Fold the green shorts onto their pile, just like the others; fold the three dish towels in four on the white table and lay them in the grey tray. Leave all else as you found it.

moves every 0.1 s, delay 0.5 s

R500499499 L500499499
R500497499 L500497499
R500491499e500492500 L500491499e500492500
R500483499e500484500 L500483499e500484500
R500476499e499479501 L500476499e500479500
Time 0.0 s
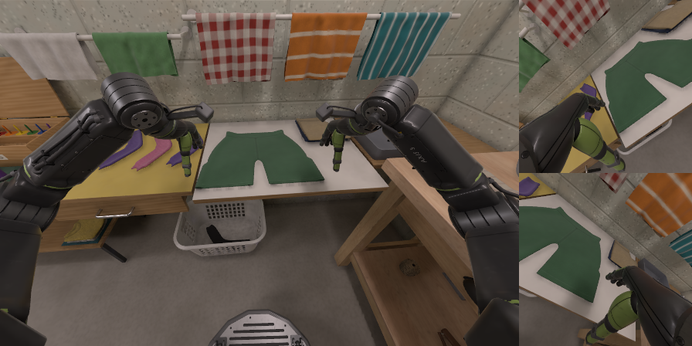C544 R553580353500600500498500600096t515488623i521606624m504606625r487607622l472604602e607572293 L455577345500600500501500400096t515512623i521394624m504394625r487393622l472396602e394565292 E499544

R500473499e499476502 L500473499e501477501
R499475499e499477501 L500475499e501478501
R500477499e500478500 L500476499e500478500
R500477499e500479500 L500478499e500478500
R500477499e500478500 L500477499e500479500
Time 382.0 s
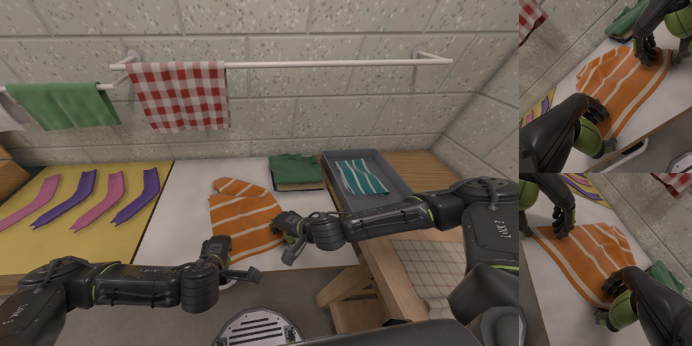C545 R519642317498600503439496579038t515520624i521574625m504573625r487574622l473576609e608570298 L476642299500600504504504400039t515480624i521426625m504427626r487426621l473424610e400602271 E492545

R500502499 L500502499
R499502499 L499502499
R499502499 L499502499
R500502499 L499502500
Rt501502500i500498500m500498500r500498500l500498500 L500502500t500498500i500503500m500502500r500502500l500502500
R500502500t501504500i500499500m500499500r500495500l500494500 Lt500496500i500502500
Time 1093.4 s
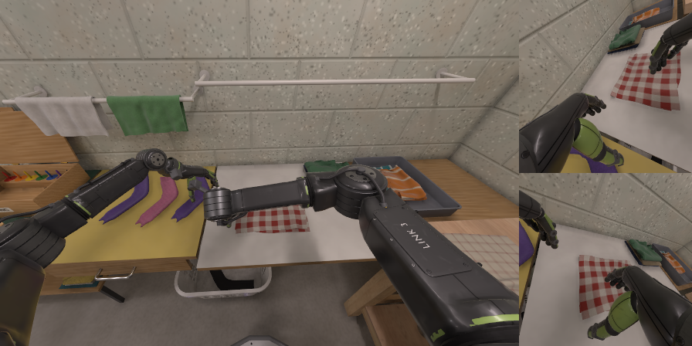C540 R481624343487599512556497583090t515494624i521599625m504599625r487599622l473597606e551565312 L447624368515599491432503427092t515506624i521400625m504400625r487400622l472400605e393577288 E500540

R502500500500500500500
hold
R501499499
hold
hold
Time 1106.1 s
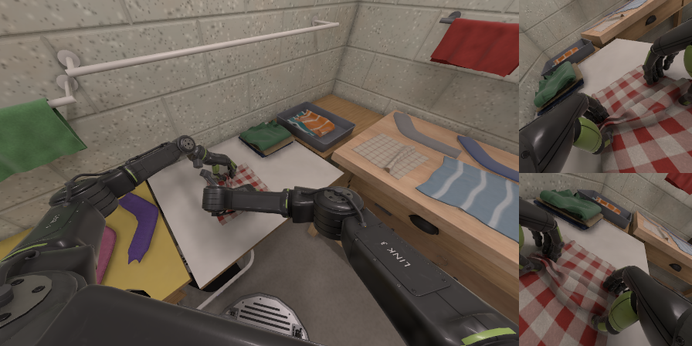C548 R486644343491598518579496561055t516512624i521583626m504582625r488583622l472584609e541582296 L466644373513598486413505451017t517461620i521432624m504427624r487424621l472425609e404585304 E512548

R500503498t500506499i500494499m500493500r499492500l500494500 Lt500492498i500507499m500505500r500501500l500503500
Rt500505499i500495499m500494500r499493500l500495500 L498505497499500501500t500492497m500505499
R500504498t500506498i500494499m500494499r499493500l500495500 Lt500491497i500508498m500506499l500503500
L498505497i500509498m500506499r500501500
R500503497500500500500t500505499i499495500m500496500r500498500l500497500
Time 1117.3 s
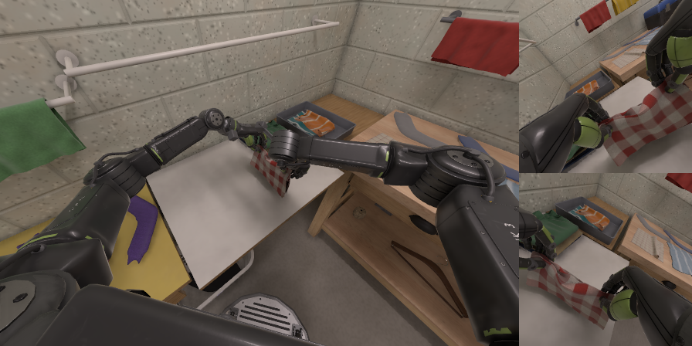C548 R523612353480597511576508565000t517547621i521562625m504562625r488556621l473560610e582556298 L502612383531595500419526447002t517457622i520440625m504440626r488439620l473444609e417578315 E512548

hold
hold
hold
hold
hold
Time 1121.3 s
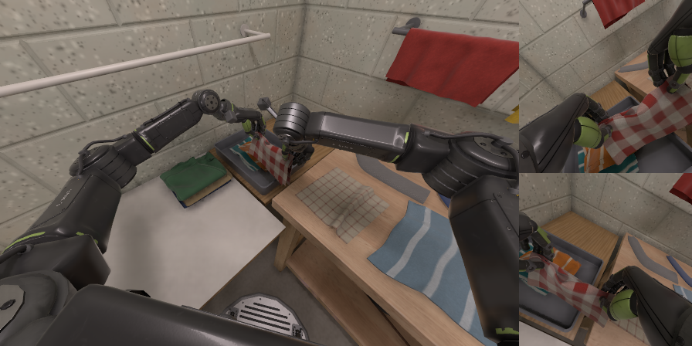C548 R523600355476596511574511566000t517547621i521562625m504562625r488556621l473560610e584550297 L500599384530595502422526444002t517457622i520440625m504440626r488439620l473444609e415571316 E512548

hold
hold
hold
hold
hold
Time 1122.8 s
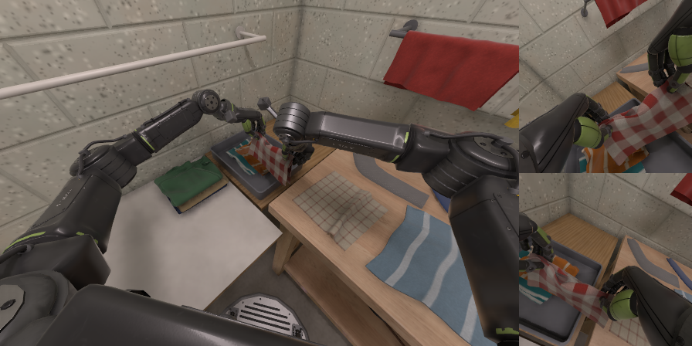C548 R523599355476596511574511566000t517547621i521562625m504562625r488556621l473560610e583550297 L500599384530595502422526444002t517457622i520440625m504440626r488439620l473444609e416571316 E512548

hold
hold
hold
hold
hold
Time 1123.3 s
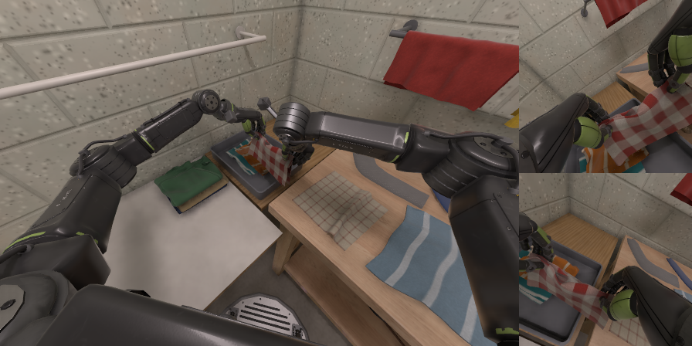C548 R523599355476596511574511566000t517547621i521562625m504562625r488556621l473560610e583550297 L500599384530595502422526444002t517457622i520440625m504440626r488439620l473444609e415571316 E512548

hold
Re499502500 L501498498e502502502
R501498499e499504500 Le502505502
Re499507500 Le503507503
Re499507500 L501497499e503508503
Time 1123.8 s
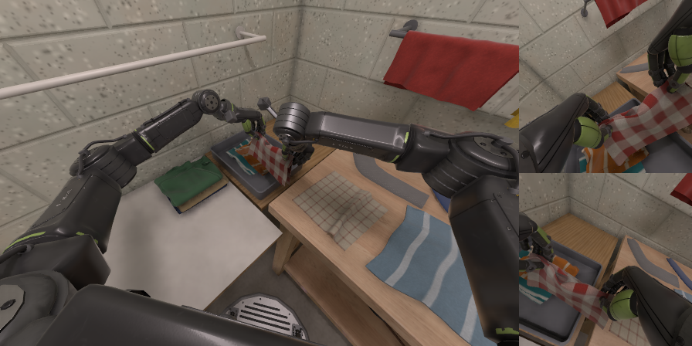C548 R523599355476596511574511566000t517547621i521562625m504562625r488556621l473560610e583550297 L500599384530595502422526444002t517457622i520440625m504440626r488439620l473444609e415571316 E512548

Re499509500 Le503510503
Re499509500 Le503510503
Re498509500 Le503509503
Re498509499 Le503509503
Re498510499 Le503511503
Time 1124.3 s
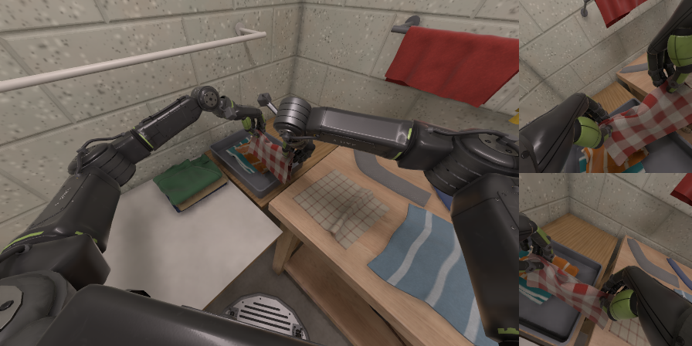C548 R523597356476597511574511566000t517547621i521562625m504562625r488556621l473560610e583549297 L500597384530595502422526444002t517457622i520440625m504440626r488439620l473444609e415570316 E512548

R501499498e498510499 Le504511503
Re498508500 Le504508502
Re499505500 L501499499e503505502
R501500499 Le502504501
hold
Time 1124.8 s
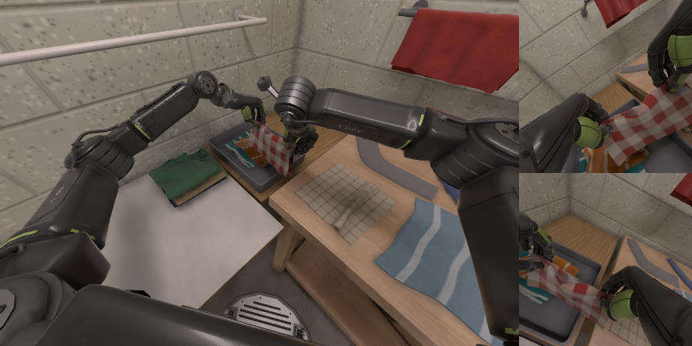C548 R523586356476596511574511566000t517547621i521562625m504562625r488556621l473560610e583543297 L500586384530595502422526444002t517457622i520440625m504440626r488439620l473444609e416565318 E512548

hold
hold
hold
hold
hold
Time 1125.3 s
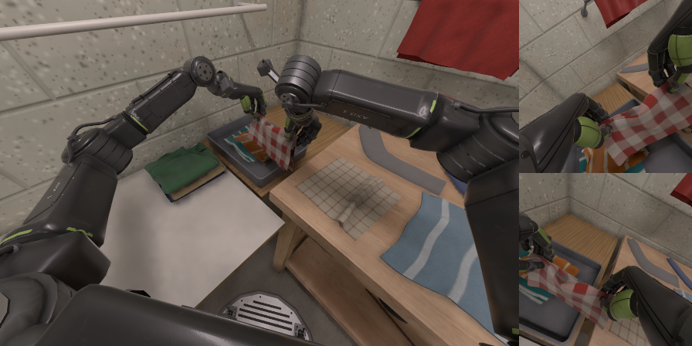C548 R523579356476596511574511566000t517547621i521562625m504562625r488556621l473560610e582540297 L500579385530595502422526444002t517457622i520440625m504440626r488439620l473444609e417562319 E512548

hold
R494499500 L493499499500499500500
R486499501 L485499500
R480499502500499500500 L479498501500498500500
R478499502 L477498502501497500500
R477499504500498501500 L475499503501497500500
R476499505 L475500503501497500500
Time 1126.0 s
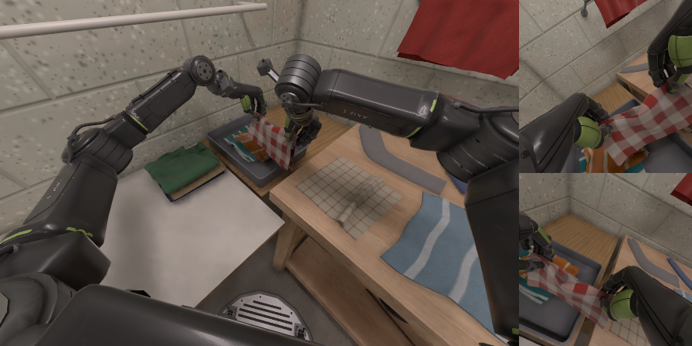C548 R523579356476596511574511566000t517547621i521562625m504562625r488556621l473560610e582540297 L500579385530595502422526444002t517457622i520440625m504440626r488439620l473444609e417562319 E512548

R476500506500499501500 L475500505501497500500
R476501507500498501500e473496504 L475500506501497500500
R477501509e475492501 L475500507501497501500
R477500510501498501500 L475500508501497501500
R478500510 L477501508501497500500
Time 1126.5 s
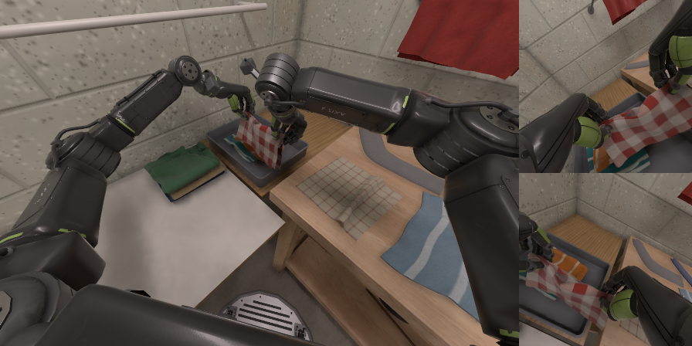C548 R513579358476596510573511567000t517547621i521562625m504562625r488556621l473560610e573539299 L489579386530595504424527441002t517457622i520440625m504440626r488439620l473444609e411563315 E512548

R480503510501498500500 L478503509501497500500e494499496
R482505511 L480505509501497500500
R484506511501499501500 L481505509501497500500
R486505509501499501500 L484506508501497500500m500508497
R489505508501498500500 L487505508501497500500
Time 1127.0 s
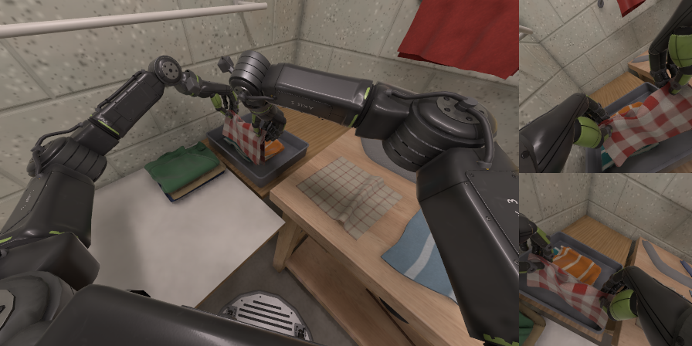C548 R500580363474596509571513569000t517547621i521562625m504562625r488556621l473560610e560537301 L476580390530595507427527437002t517457622i520440625m504440626r488439620l473444609e405563312 E512548

R494502504 L493502504
R499500500
L501499498501500501500
hold
L501499499
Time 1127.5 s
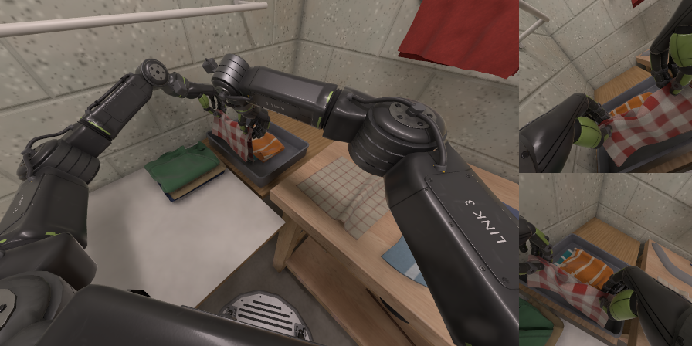C548 R490583369473596509569512571000t517547621i521562625m504562625r488556621l473560610e548539301 L465583396530595510431529434002t516457622i520440625m504440626r488439620l473444609e403563310 E512548

hold
L501498499
hold
hold
hold
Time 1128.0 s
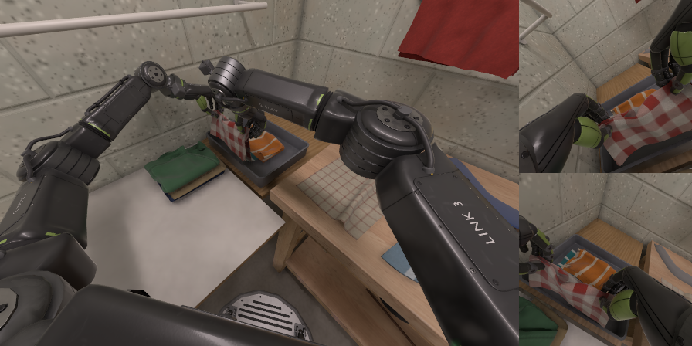C548 R488584371474596509568512572000t517547621i521562625m504562625r488556621l473560610e545540301 L463584397529595512432529433002t516457622i520440625m504440626r488439620l473444609e403564310 E512548

hold
hold
hold
R501510499 L502509499501499499500
R504521502501500500500 L505521502502498498500
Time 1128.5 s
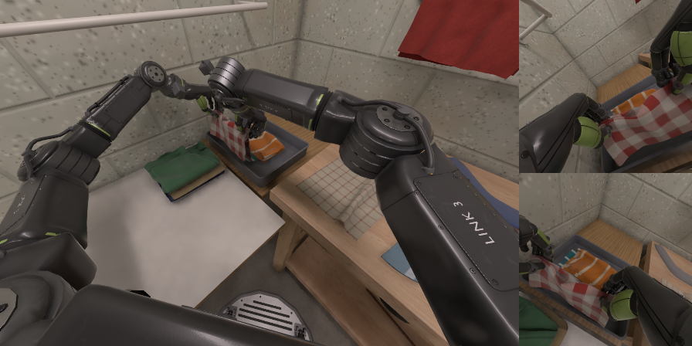C548 R488584371474596509568512572000t517547621i521562625m504562625r488556621l473560610e545540301 L463584397529595512432529433002t516457622i520440625m504440626r488439620l473444609e403564310 E512548

R517528513502499500500 L517529513503497498500
R530528523502499499500 L530529523503497499500
R538529528502500499500 L538529528503497499500
R538528528502499500500 L538528528503496499500
R534527526502499500500 L533527525503496499500
R530524522502499499500 L528524521504496499500
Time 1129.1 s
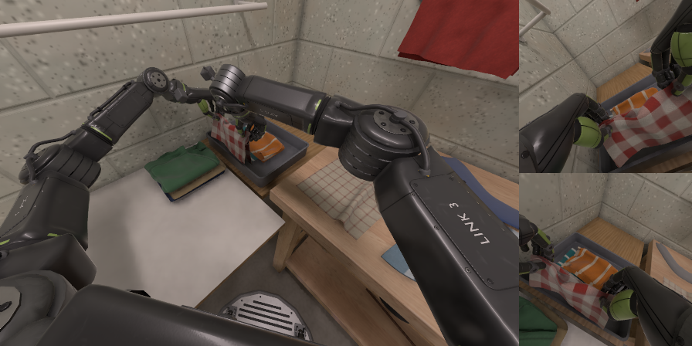C548 R488589371474596510568512572000t517547621i521562625m504562625r488556621l473560610e546542301 L464588398530594513433531432002t516457622i520440625m504440626r488439620l473444609e402566309 E512548

R524520517502499499500 L522520517504496499500
R518515512502499499500 L518515512503497499500
R510507506502500499500 L510507505502498500500
R504502501
L500499498
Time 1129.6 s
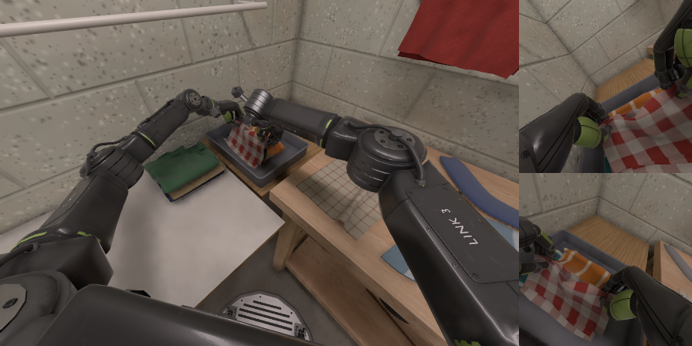C548 R504603384474596512567509574000t517547621i521562625m504562625r488556621l473560610e552552302 L479603411531593519437535430002t516457622i520440625m504440626r488439620l473444609e421573317 E512548

R501498498
hold
L501498499
Rt500507497i499491498m500496499 L502498499t501487495i500511496m500507497
R502499499501500500500t499505498i499493498m500497499 L502498500501499499500t500497499i500507498m500504498r500500501l499497500
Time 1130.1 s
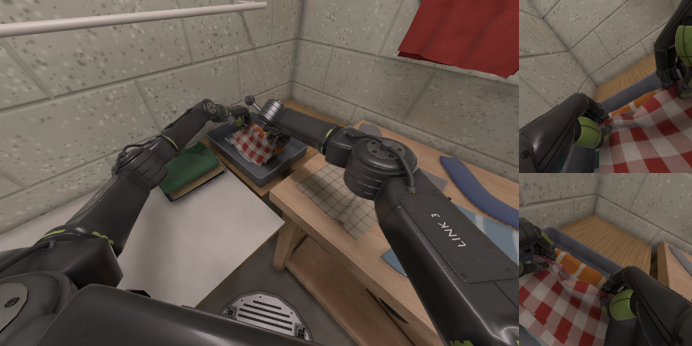C548 R513612392476596514566506574000t517547621i521562625m504562625r488556621l473560610e552556302 L488612418531592524441539429002t516457622i520440625m504440626r488439620l473444609e431576320 E512548

R503500500501499499500t499503499i500494498r500501500l500501500 L503499501502499500500t499509502i500499500m500498499r500497501l500494500
R503500500501499499500t499496501i500496499m500498500r500503501l500502500 L503500501502499500500t499510502i500499500m500500499r499499501l500494500
R503499500t498482503i500505500m500506500r500510501l500509500 L504499500502498500500t499517502i500491500m500491500r500493500l499489500
R503499500501500499500t498483503i500504501m500504501r500507501l500505500 L504499500t499511501i500495500m500495500r500497500l500495500
R503499500502500499500t499479502i500511501m500511501r500510500l501509500 L504498501502498501500t500512500i500490500m500489500r500490500l501490500
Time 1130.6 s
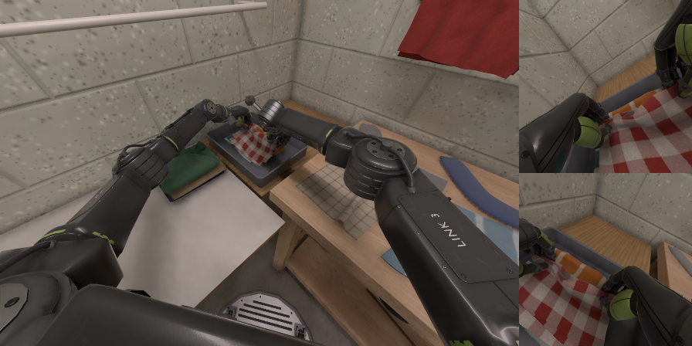C548 R513612392476596514567506574000t517547621i521563625m504562625r488556621l473560610e552556302 L488612418531592524441539429002t516457622i521440625m504440626r488440620l473444609e432576320 E512548

R503498500502500499500t500491500i500505500m500504500l500505500 L504497502502497501500t500503500i500496500m500496500r500496500l500495500e503495502
R505498501502500499500t500491500i500507500m500507500r500510500l500509500 L505497502502497501500t500507500i500492500m500492500r500491500l500490500
R505498501 L505496502502497501500
R505498502501500499500r500504500 L507497502502497501500
R507497503501500499500 L508496502502498501500r500499500
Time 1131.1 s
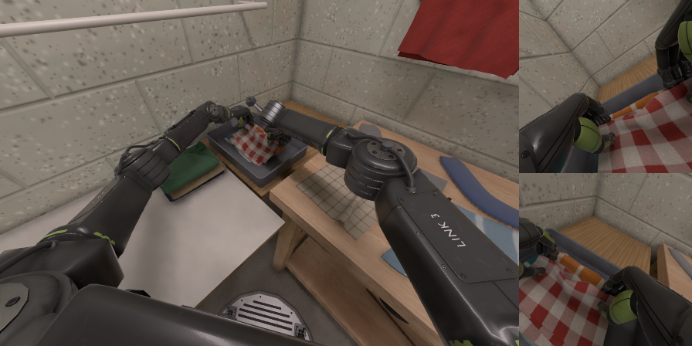C548 R514612393477596516566503575017t515533624i521565625m504565625r488564622l473567610e552556302 L490612420531591528443541429024t515473625i521434625m504434625r488434621l472433609e433577320 E512548

R508497503501500499500 L508496503502498501500
R509497503 L508495503502497501500
R508497503 L508494503502497501500
R507496503501500500500i500501500 L507493502
R506494501m500501500r500501500 L505491501501498500500
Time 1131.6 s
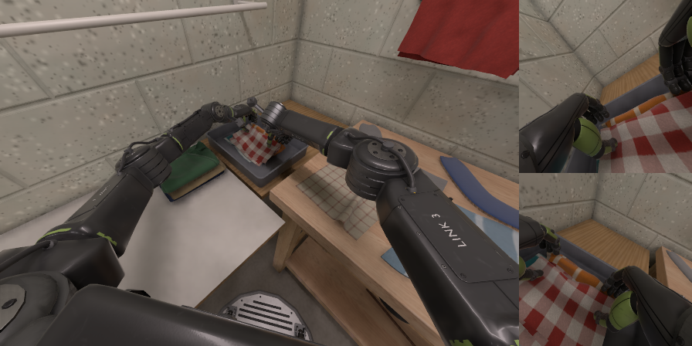C548 R516612394479596518566500575039t515520624i521574626m504574626r488575622l473576610e553557302 L492611422528590532447543427042t515481625i521425625m504425625r488424621l472422610e434575321 E512548

R506490500 L504489500
R504485500t500499500i500501500m500502500r500502500l499502500 L504485498t500501500i500499500m500499500r500499500l500499500
R504481500499499501500m500501500r500501500l499501500 L504481498500499501500m501500500
R504479498499498501500t500498500i500502500m500502500r500502500l500502500 L503479497t500502500i500498500m500499500r500498500l500499500
R505478495499498501500t500499500i500501500m501500500r500501500l500501500 L502478495500499500500t500501500i500499500r500499500
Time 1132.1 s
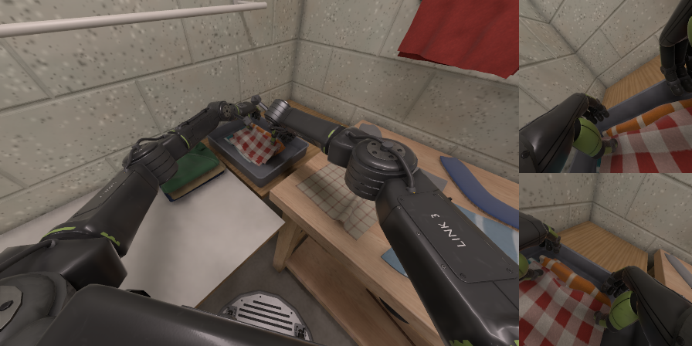C548 R520611397480596519566499575040t515519624i521574626m504574626r488575621l473577610e552556302 L496610425526590536449544426043t515482625i521425625m504424625r488424621l472422610e438573322 E512548

R506476490499497501500t500497500i500502500m500502500r500502500l500502499e516491501 L501477491499498500500t500502500i500498500m500498500r500498500l500498500
R507473484499496501500t500499500i500501500m500501500r500501500l500501499e526489499 L500475485498497501500t500501500i500499500m500499500r500499500l500499500
R510471478498495501500t500497500i500503500m500503500r500503500l500503500e533486496 L500472480497497502500t500502500i500498500m500498500r500498500l500498500
R512468474498493501500r500502500e536484494 L500470477496497503500
R509477478498494501500 L500478481
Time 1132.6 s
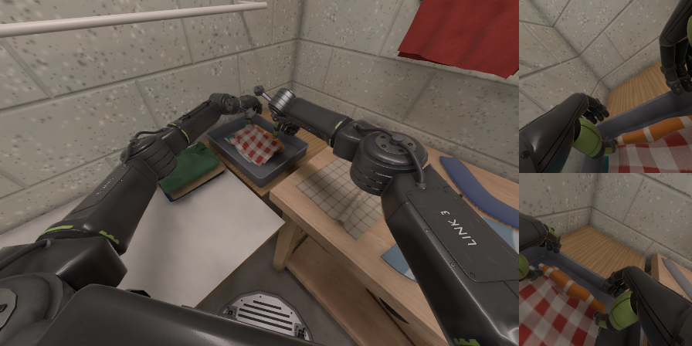C548 R522603398479596518565500576043t515518624i521576626m504576626r488577621l472578610e555552302 L497602425524590537450544425044t515483625i521424625m504424625r488423621l472421610e438569323 E512548

R505488489 L500489490498499501500m500499500
hold
R500500500
hold
hold
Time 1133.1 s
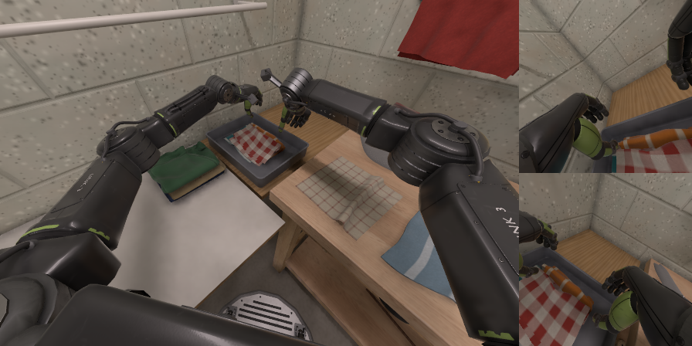C548 R526589389476596514558502581049t515515624i521579626m504579626r488580621l472582609e570545301 L497589418520592534453540421049t514485625i521421625m504421625r488421621l472419610e429563322 E512548

L501497497
L501497497
hold
L501499498
hold
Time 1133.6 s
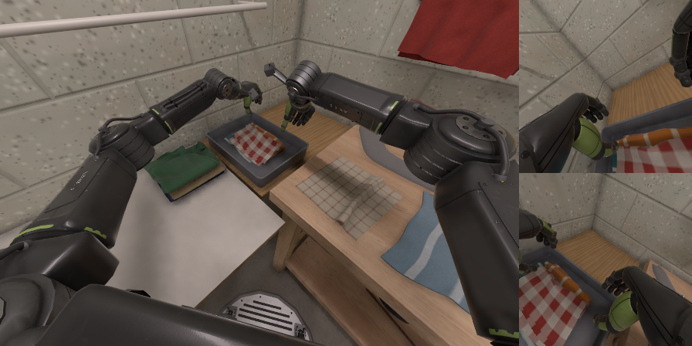C548 R527587387476596513556503583050t515515624i521579626m504579626r488580621l472582609e573544300 L497587416519593532453538420050t514485625i521421625m504421625r488421621l472419610e428562322 E512548

hold
R504495491501498499500t500498500i500502500m500502500r500502500l500502500 L499495488500499500500t501502500i500498500m500498500r500498500l500497500
R508492484502496498500t500495500i500505500m500505500r500505500l500504500 L497492477t501505500i500495500m500496500r500495500l500495500
R511489480503495497500 L495489470500498501500m500496500
R511488478502494496500t500495500i500505500m500504500r500505500l500504500 L494488468499497501500t500505500i500495500m500495500r500495500l500496500e479495493
R512487477502494496500t500496500i500504500m500504500r500504500l501501500 L494487466499497501500t500504500i500496500m500496500r500496500l500497499e479494492
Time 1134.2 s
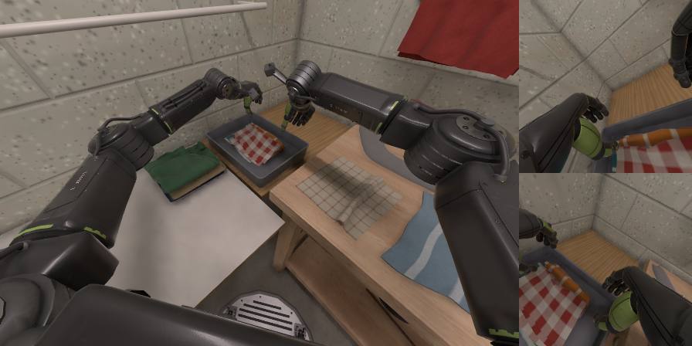C548 R527587387476596513556503583050t515515624i521579626m504579626r488580621l472582609e573544300 L497587416519593532453538420050t514485625i521421625m504421625r488421621l472419610e428562322 E512548

R513487475503493496500t500495500i500505500m500505500r500505500l500504499 L494486464499498501500t500506500i500495500m500495500r500495500l500496499e479494491
R514487474503493495500t500495500i500504500m500505500r500504500l500504499 L493486461498498500500t500505500i500495500m500495500r500495500l500497499
R515486473503493495500t500495500i500505500m500505500r500505500 L493485460498497500500t500506500i500495500m500494500r500494500l500494498
R515485472502493495500t500495500i500505500m500505500r500505500l500505498 L493485459498497501500t500505500i500495500m500495500r500495500l500495498
R515485472502492495500t500494500i500505500m500505500r500505500l500505498 L493485459498497501500t500506500i500494500m500494500r500494500l500494498
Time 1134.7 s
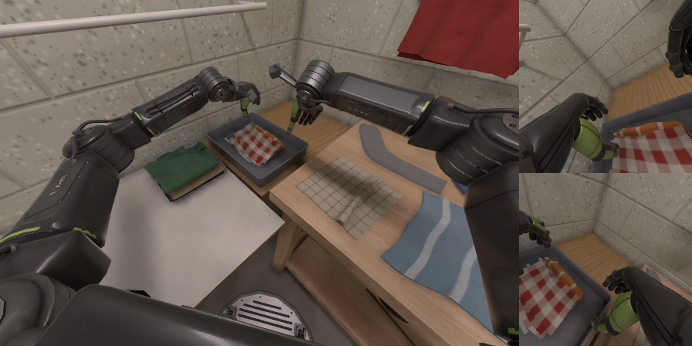C548 R531582378480597515549497587061t515509624i521585626m504585626r487586621l472588609e583541297 L494582403517593533456537418061t515491625i521415626m504415625r488415621l472412609e418561319 E512548

R514485473503492495500t500494500i500505500m500505500r500505500l500505498 L492485459498497501500t500505500i500495500
R514486473503493495500t501494500i500505499m500505499r500505500l499506497 L493485459499497501500t500506500i500494500m500494500r500494500l500494497
R514486473503493495500t501496500i500504499m500505499r500505500 L493485460499498501500e488490492
R513487474502493495500t500495500i500505500m500506500r500506500l500505498 L493486462498498501500t500505500i500495500m500495500r500495500l500496498e491487493
R512487476502493495500i500502501 L494486465498497501500
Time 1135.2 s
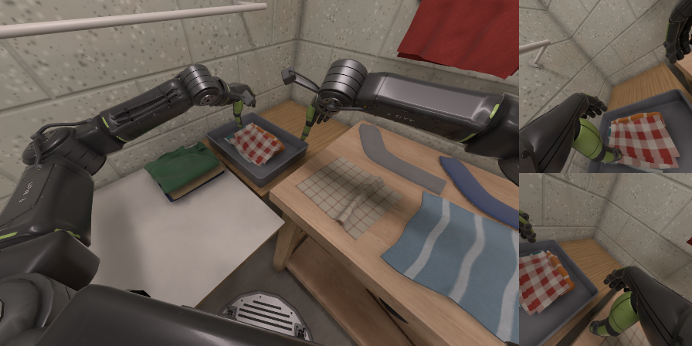C548 R538575365487597518537488592076t515502624i521593626m504593626r487593622l473593608e597537289 L490576382515594531460535415077t515499625i521407626m504407625r487406621l472407608e407559314 E512548

R511488478502494496500t500496499i500504499m500504500r500504500l499506497 L495487468t500504499i500497499m500496500r500496500l500497499
R511491481502495497500 L495490471498498501500
R509491483502495497500 L495491475
R505494489 L497493485
Ri500504499
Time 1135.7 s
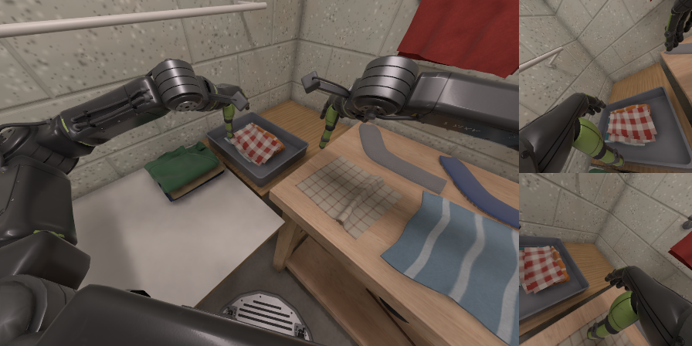C548 R546568351493597523523480595094t515492624i521602625m504601625r487602622l473599605e609533279 L485569362512594530464533413094t515507624i521398625m504399625r487399622l472399604e399555309 E512548

L500499499
hold
hold
hold
R500498499
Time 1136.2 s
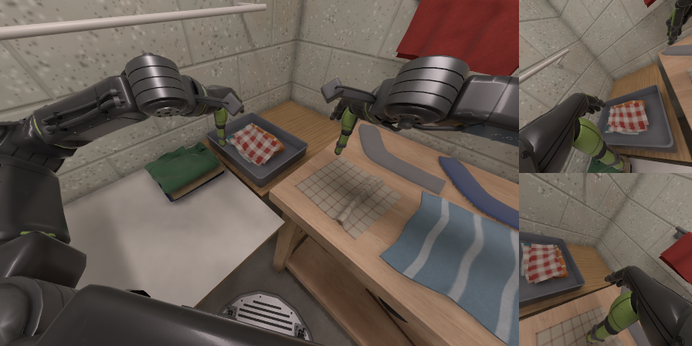C548 R550565344496597526514475596096t515490623i521600626m504604625r487605622l472604603e615532271 L483565350511595529466531411096t515510624i521396625m504396626r487395622l473398604e396551307 E512548

L500499499
hold
L500499500500499500500
L500499499
hold
hold
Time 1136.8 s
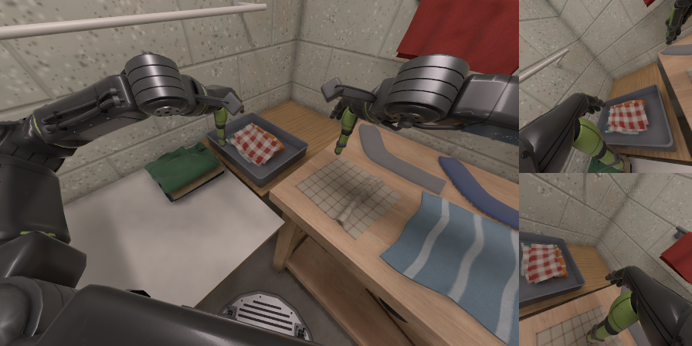C548 R550565344496597525514476596096t515490623i521604625m504604625r487605622l472604603e615532271 L483565350511595529466531411096t515510624i521396625m504396626r487395622l473399604e397551307 E512548

hold
hold
hold
hold
hold
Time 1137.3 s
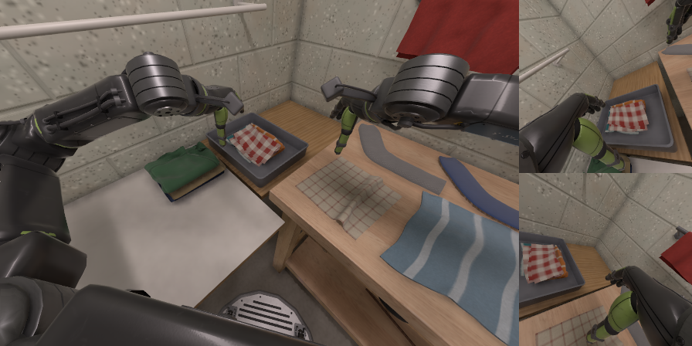C548 R550565344496597525514476596096t515490623i521604625m504604625r487605622l472604603e615532271 L483565350510595529467531411096t515510624i521396625m504396626r487395622l473399604e397551307 E512548

hold
hold
hold
hold
hold
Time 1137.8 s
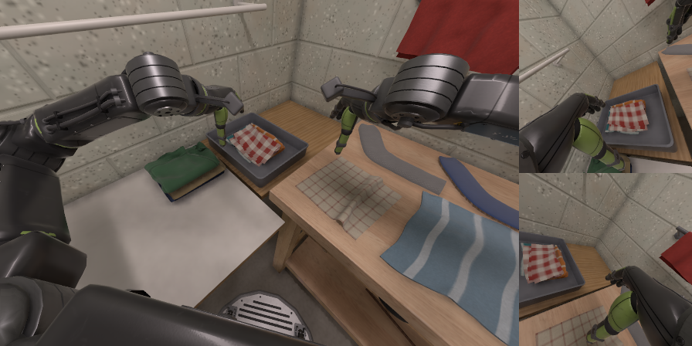C548 R550565344496597525514476596096t515490623i521604625m504604625r487605622l472604603e615532271 L483565350510595529467531411096t515510624i521396625m504396626r487395622l473399604e397551307 E512548

done
